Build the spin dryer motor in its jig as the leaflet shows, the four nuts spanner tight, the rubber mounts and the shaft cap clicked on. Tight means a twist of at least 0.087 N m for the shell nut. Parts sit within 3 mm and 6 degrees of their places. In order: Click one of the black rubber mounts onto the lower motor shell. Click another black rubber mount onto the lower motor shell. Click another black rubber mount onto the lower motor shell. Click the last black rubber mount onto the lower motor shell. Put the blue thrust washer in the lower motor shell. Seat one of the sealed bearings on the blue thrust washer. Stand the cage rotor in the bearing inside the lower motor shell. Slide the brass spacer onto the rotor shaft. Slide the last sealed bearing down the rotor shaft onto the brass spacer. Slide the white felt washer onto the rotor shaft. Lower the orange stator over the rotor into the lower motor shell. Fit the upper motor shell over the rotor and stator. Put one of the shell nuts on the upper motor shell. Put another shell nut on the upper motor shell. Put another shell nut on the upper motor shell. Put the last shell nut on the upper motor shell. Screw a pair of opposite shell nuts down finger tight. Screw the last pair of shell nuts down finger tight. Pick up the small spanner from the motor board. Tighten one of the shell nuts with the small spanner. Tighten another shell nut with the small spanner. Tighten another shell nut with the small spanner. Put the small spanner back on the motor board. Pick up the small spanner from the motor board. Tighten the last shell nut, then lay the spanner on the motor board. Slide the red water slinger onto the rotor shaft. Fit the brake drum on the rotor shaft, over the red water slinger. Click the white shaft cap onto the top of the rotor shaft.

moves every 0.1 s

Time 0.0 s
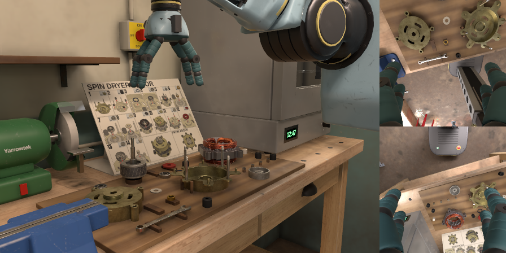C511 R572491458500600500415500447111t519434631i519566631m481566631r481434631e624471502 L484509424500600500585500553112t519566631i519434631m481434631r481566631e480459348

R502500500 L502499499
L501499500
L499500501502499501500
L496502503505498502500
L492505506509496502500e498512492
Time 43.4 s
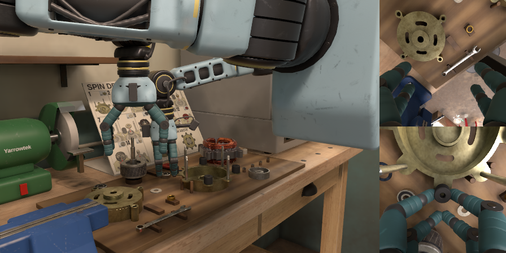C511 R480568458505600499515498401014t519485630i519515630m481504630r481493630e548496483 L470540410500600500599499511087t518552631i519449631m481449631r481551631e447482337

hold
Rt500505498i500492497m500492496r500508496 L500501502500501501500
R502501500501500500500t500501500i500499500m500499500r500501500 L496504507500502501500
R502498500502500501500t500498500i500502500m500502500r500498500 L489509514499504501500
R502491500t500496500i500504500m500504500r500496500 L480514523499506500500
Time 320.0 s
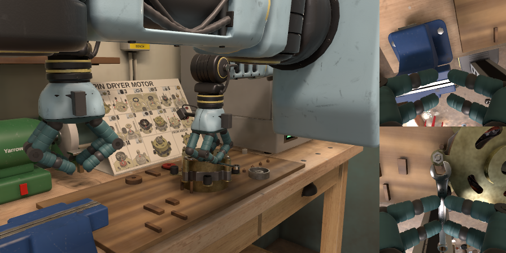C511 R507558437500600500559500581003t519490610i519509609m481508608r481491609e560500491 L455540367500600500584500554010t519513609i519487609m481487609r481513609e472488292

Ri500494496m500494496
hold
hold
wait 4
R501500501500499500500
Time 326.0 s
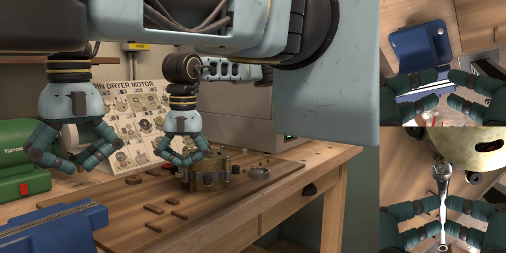C511 R492558432500600500599500489003t519491609i519510609m481509609r481491609e550504482 L455540367500600500584500554010t519513609i519487609m481487609r481513609e472488292

R498500500501506501500
R498499500500506501500
R498499501500506501500
R498499501500506500500
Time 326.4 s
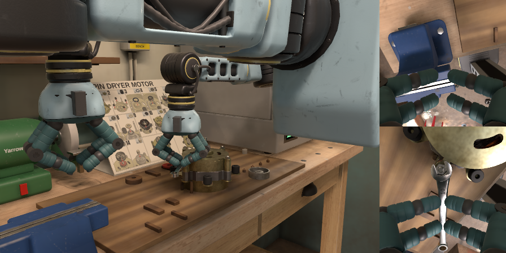C511 R491558432500600500598500482003t519491609i519510609m481509609r481491609e549504482 L455540367500600500584500554010t519513609i519487609m481487609r481513609e472488292

R498499501500506500500
R498499501500506500500
R498499501500506500500
R498499501500506500500
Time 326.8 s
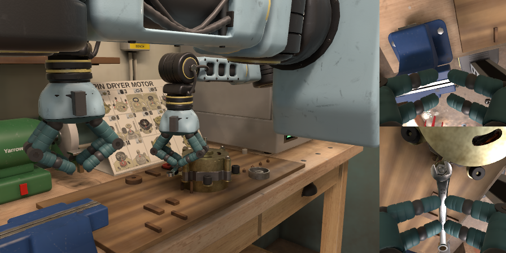C511 R490558433500600500597500474003t519491609i519510609m481509609r481491609e549504481 L455540367500600500584500554010t519513609i519487609m481487609r481513609e472488292

R498499501500506500500
R498499501500506500500
R498500501501506500500
R498500501501506501500
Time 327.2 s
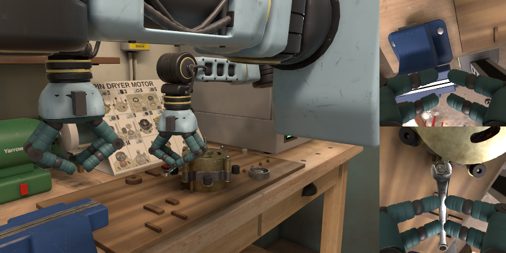C511 R489558433500600500595500467003t519491609i519510609m481509609r481491609e548504481 L455540367500600500584500554010t519513609i519487609m481487609r481513609e472488292

R498499501501506501500
R498499501500506500500
R498499501500506500500
R498499501500506500500
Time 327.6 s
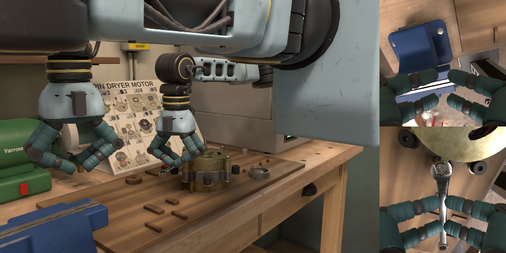C511 R488558433500600500592500461003t519491609i519510609m481509609r481491609e548504481 L455540367500600500584500554010t519513609i519487609m481487609r481513609e472488292

R498499501500506500500
R498499501500506500500
R498499501500506500500
R498499502500506500500
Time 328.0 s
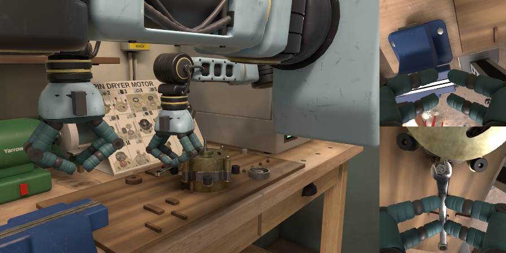C511 R487558433500600500589500454003t519491609i519510609m481509609r481491609e548505480 L455540367500600500584500554010t519513609i519487609m481487609r481513609e472488292

R498499502500506500500
R498499502500506501500
R498499502500506501500
R498499502500506500500t500505496i500490493m500490492r500509492
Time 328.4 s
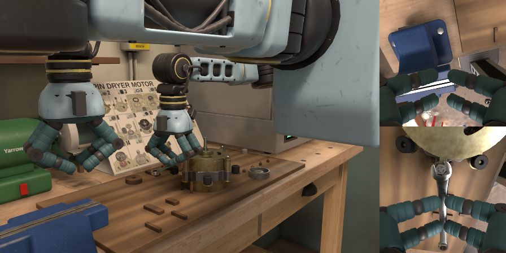C511 R486558434500600500585500448003t519491609i519510609m481508609r481495606e548505480 L455540367500600500584500554010t519513609i519487609m481487609r481513609e472488292

R498499502501506500500m500491493r500505497
R498499502501506500500
R498499502500506500500
R498499502500506500500
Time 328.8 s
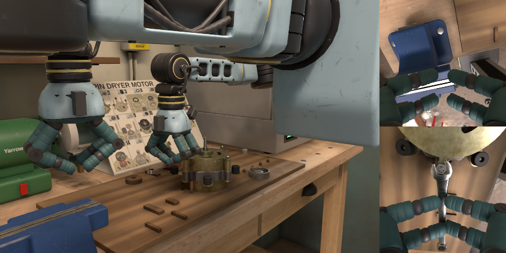C511 R485558434500600500582500442003t519490609i519510609m481508609r481497605e547505480 L455540367500600500584500554010t519513609i519487609m481487609r481513609e472488292

R498499502500507500500
R498500502500507500500
R498500502500507500500
R498499502500506500500
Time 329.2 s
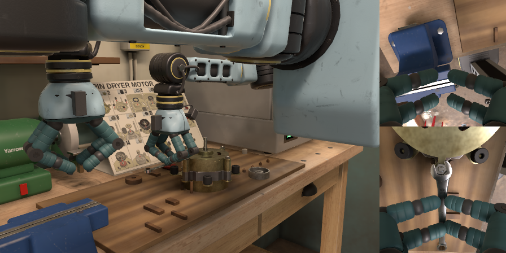C511 R485558435500600500577500436003t519490609i519510609m481508609r481497605e547505479 L455540367500600500584500554010t519513609i519487609m481487609r481513609e472488292

R498499502500506500500
R499499502500506500500
R498499503500506500500
R498500503501506500500
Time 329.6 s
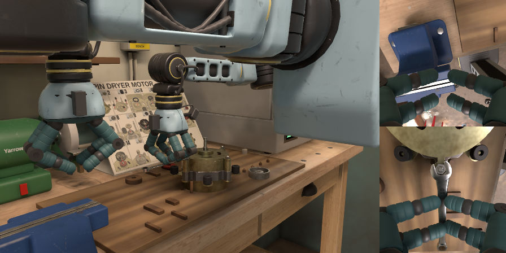C511 R484558436500600500572500431003t519490609i519509609m481508609r481497605e547505479 L455540367500600500584500554010t519513609i519487609m481487609r481513609e472488292

R499500503501506500500
hold
hold
R500499501500501500500
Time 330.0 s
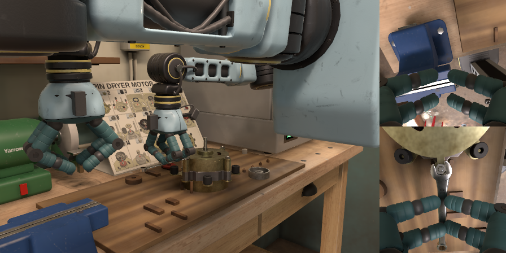C511 R483558436500600500568500427003t519490609i519509609m481508609r481497605e547505479 L455540367500600500584500554010t519513609i519487609m481487609r481513609e472488292

hold
hold
hold
hold
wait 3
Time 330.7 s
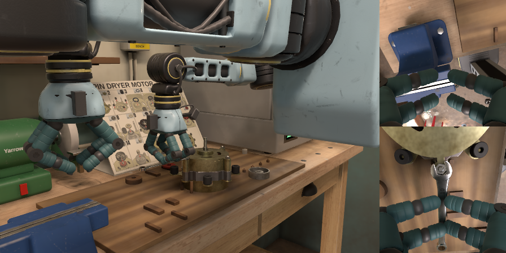C511 R483558436500600500568500427003t519490609i519509609m481508609r481497605e547505479 L455540367500600500584500554010t519513609i519487609m481487609r481513609e472488292

R500499501500502500500
R500499502500503500500
R500499502500503500500
hold
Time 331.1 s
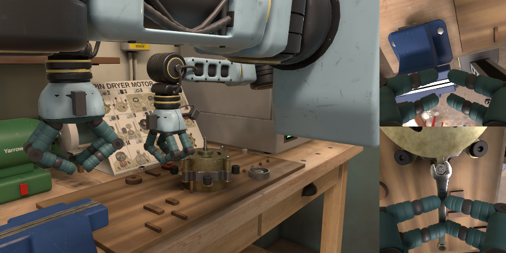C511 R483558436500600500566500425003t519490609i519509609m481508609r481497605e547505479 L455540367500600500584500554010t519513609i519487609m481487609r481513609e472488292

hold
hold
R501500501500501500500
R500500502500503500500
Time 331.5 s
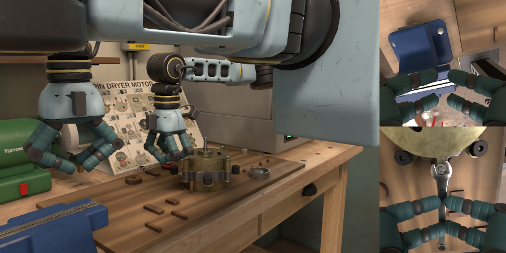C511 R483558437500600500565500424003t519490609i519509609m481508609r481497605e547505479 L455540367500600500584500554010t519513609i519487609m481487609r481513609e472488292

R500499502500504500500
R499499503500505500500
R499499503500505500500
R499499503500505500500
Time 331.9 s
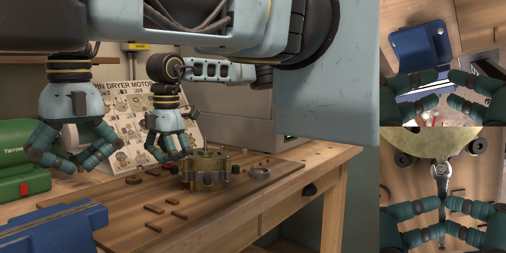C511 R482558437500600500561500421003t519490609i519509609m481508609r481497605e547505479 L455540367500600500584500554010t519513609i519487609m481487609r481513609e472488292

R499500503500505500500
R499500503500505500500
R500499503500505500500
R501500500500499500500
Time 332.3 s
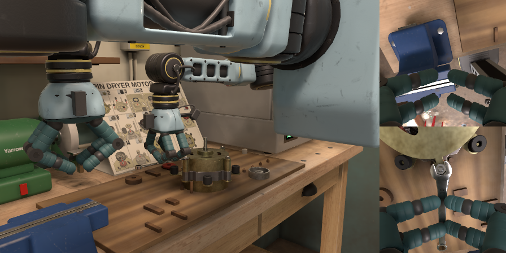C511 R482558438500600500557500418003t519490609i519509609m481508609r481497605e547505479 L455540367500600500584500554010t519513609i519487609m481487609r481513609e472488292

hold
hold
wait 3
R501499500500500500500
R501499501500502500500
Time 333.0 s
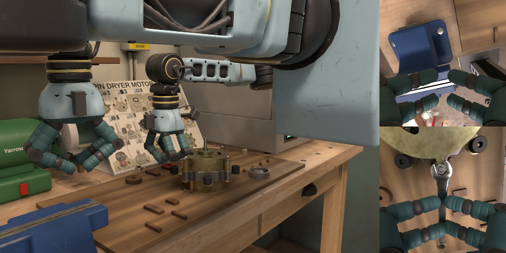C511 R482558437500600500558500419003t519490609i519509609m481507609r481496605e547505479 L455540367500600500584500554010t519513609i519487609m481487609r481513609e472488292

R500499502500503500500
R500500502500504500500
R500500502500505500500t500505497i500490492
R500500503500505500500
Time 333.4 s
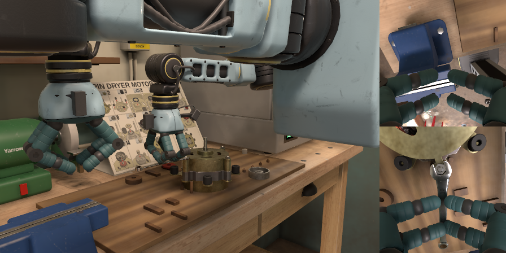C511 R482558438500600500555500416003t519490609i519510609m481507609r481496605e547506479 L455540367500600500584500554010t519513609i519487609m481487609r481513609e472488292

R499499503500505500500
R499499503500505500500
R500499503500505500500
R501500500500499500500
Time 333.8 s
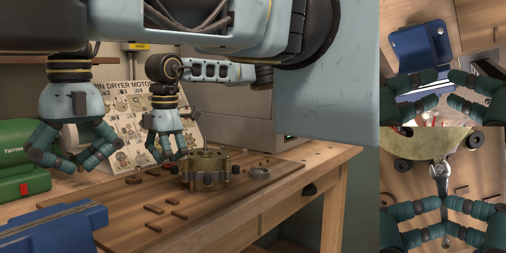C511 R481558438500600500549500413003t519491609i519510610m481507609r481496605e547506479 L455540367500600500584500554010t519513609i519487609m481487609r481513609e472488292

hold
hold
hold
hold
hold
